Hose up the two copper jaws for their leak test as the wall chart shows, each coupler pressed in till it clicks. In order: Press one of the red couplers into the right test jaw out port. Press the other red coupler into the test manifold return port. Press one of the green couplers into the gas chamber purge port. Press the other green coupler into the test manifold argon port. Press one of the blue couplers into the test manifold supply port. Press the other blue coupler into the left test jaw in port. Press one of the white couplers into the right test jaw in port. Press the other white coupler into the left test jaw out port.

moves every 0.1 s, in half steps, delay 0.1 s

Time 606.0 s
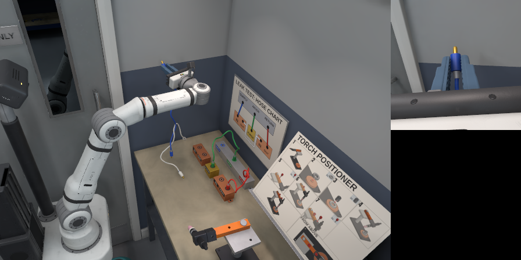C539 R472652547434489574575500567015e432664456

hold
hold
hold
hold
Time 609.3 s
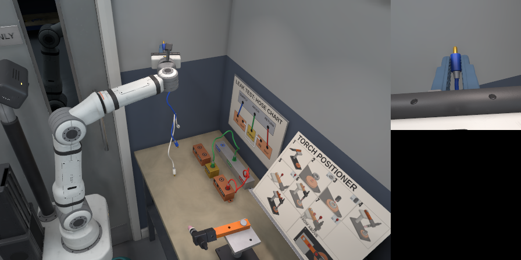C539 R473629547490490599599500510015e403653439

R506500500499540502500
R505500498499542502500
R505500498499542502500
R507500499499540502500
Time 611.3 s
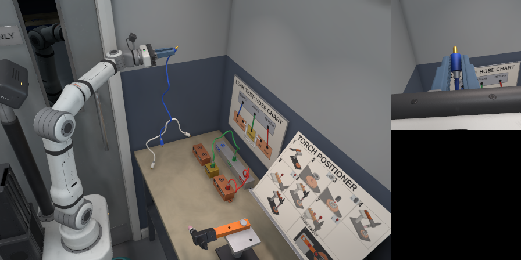C539 R484632541596491525525500403015e395652440

R517564457500512500500
R521562448500508500500
R526554441500506500500
R526542441499504502500
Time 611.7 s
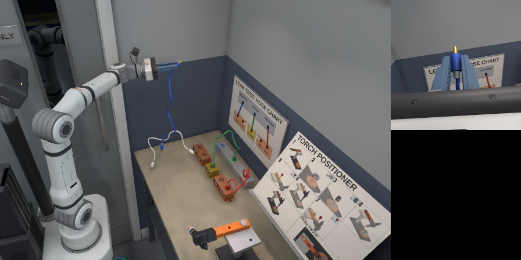C539 R488645532598489516516500401015e394652438

R522532446499504502500
R516520461
R510510476
R504504489
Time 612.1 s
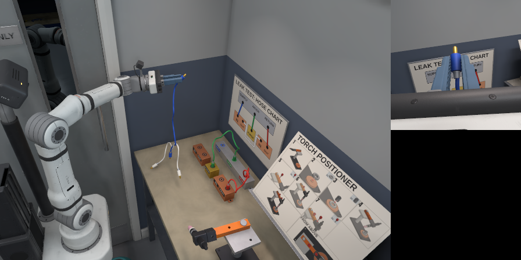C539 R493652521598489514514499401015e392652432

hold
hold
hold
hold
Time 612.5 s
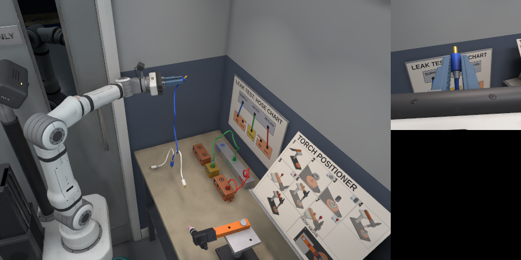C539 R494653520599490514514499401015e391652431

hold
hold
hold
hold
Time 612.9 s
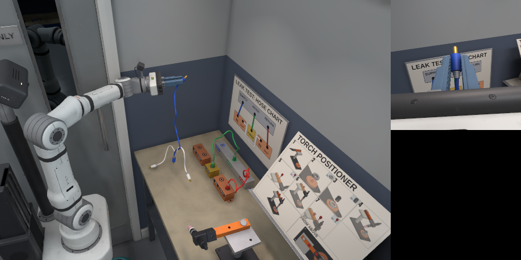C539 R494653520599490514514499401015e391652431

hold
hold
hold
hold
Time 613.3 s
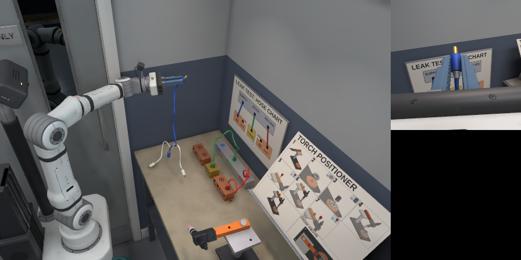C539 R494653520599490514514499401015e391652431

hold
hold
hold
hold
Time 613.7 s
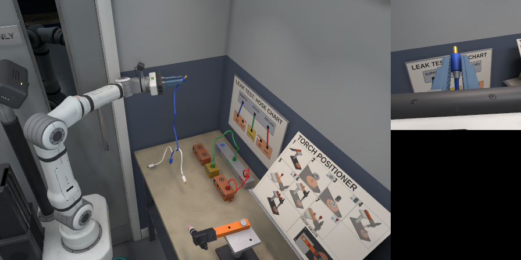C539 R494653520599490514514499401015e391652431

hold
hold
hold
hold
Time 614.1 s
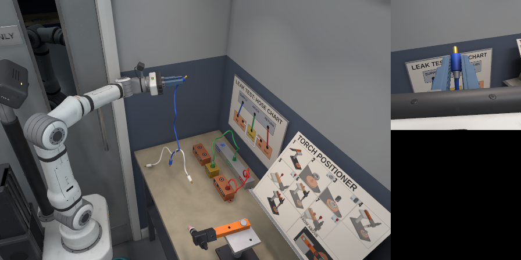C539 R494653520599490514514499401015e391652431

hold
hold
hold
hold
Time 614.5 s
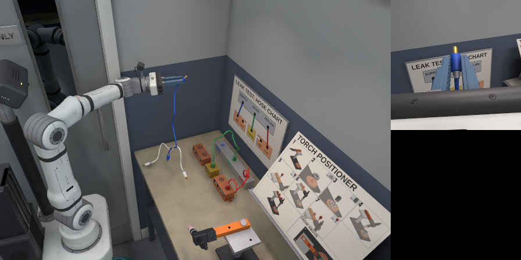C539 R494653520599490514514499401015e391652431

hold
hold
hold
hold
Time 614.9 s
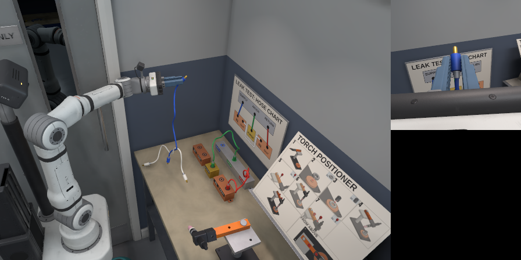C539 R494653520599490514514499401015e391652431

hold
hold
hold
hold
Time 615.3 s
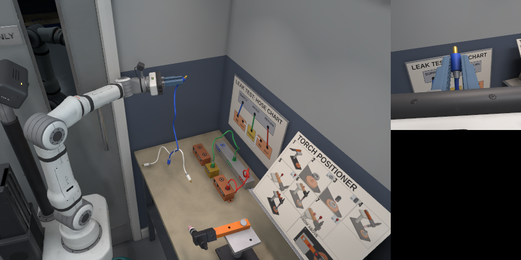C539 R494653520599490514514499401015e391652431

hold
hold
hold
hold
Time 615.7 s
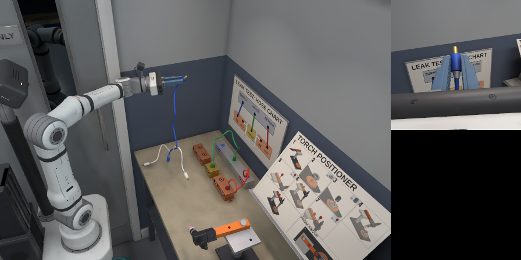C539 R494653520599490514514499401015e391652431

hold
hold
hold
hold
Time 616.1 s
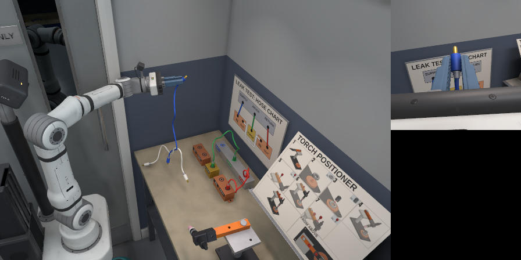C539 R494653520599490514514499401015e391652431

hold
hold
hold
hold
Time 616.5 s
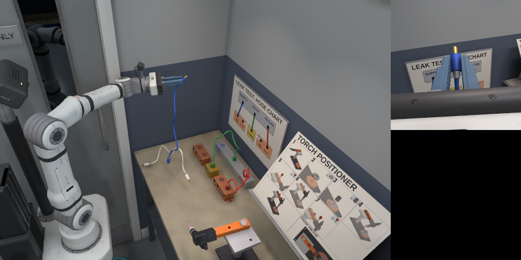C539 R494653520599490514514499401015e391652431

hold
hold
hold
hold
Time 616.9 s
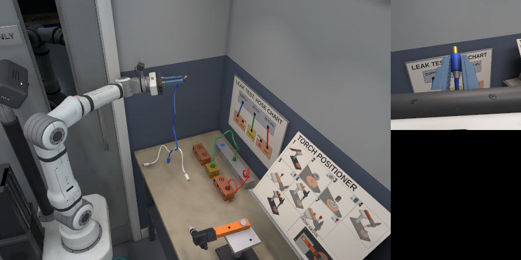C539 R494653520599490514514499401015e391652431

hold
R502500501
R507506499499502502500
R514514497501504503500
R526526493500508504500
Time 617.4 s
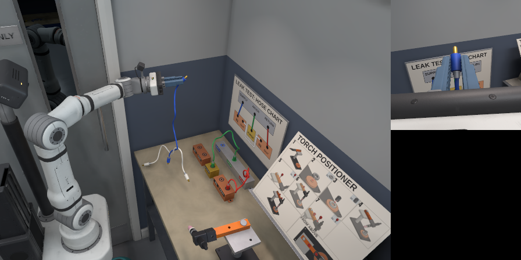C539 R494653520599490513513499401015e392652431

R537538489500510506500
R545550484499514508500
R548556478500516511500
R548560472500518511500
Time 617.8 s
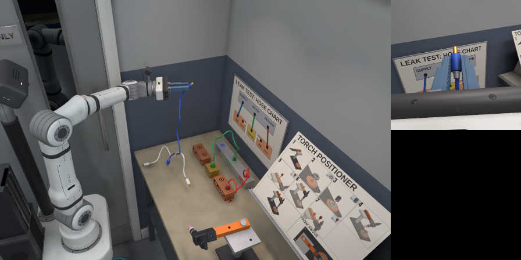C539 R501661518600494506506500400015e394652436

R544560466500518511500
R541560463500520511500
R539560457502522512500
R538560455502524512500
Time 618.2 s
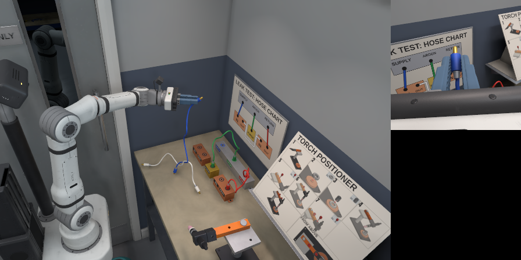C539 R511673511600502493493500400015e399653442

R537560452502526512500
R535558451502526512500
R531558450502526512500
R526558446504526510500
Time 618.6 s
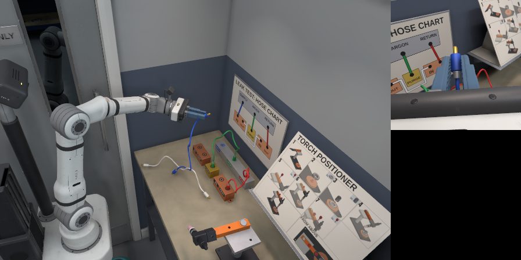C539 R519686502597510476476500403015e405654448

R521560444504528510500
R515560441504530510500
R511558442504530510500
R503556439504532510500
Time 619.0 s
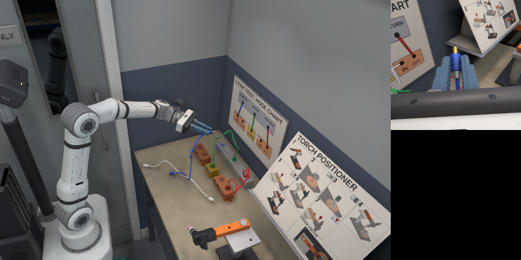C539 R524698490589518458457500410015e412656452

R498556436507532509500
R493556437507532509500
R491556436507532509500
R489556437507530509500
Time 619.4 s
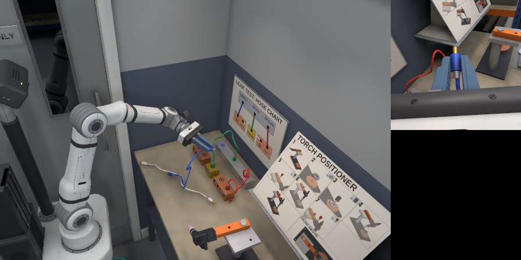C539 R524710477576526440438500421015e417658455

R485558440508530507500
R481556441510528508500
R480558442511528509500
R478558443512526507500
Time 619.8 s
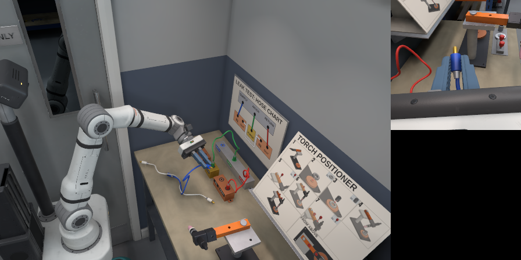C539 R521722465560534428423500436015e422660456

R476560447512526507500
R473560448512526507500
R471558449512528507500
R470552456510526506500
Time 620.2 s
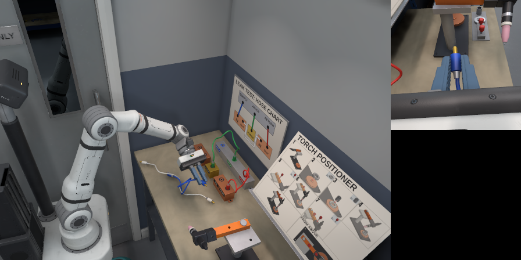C539 R517735453544543421412501452015e426661455

R472544463509522504500
R480532475506514502500
R487520484504510501500
R494508493
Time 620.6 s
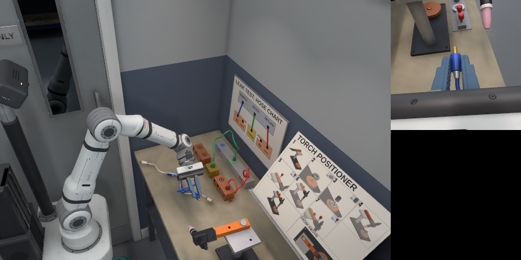C539 R511744445530550418406501466015e429662454

hold
hold
hold
R505510493504498501500
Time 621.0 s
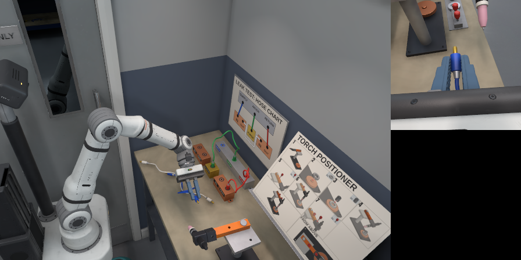C539 R511745444528550418405501468015e430662454

R512524487507498503500
R520540478511498504500
R526552472513498505500
R530560469517496507500
